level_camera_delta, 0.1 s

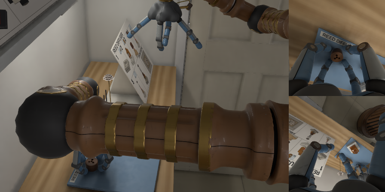R 87 491 1179, 0 100 0, -33 0 -94, 30, tips 0 -25 179, 146 0 158, 0 24 178, -146 0 158. L -160 751 769, 0 100 0, -87 0 49, 57, tips 0 39 179, 39 0 178, 0 -38 179, -39 0 178. Camera 787, 1 53 85, 100 -2 0

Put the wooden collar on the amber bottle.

R500500500500500500501t500500500i500500500m500500500r500500500 L500502500500500500501t500500500i500500501m500499500r500500500
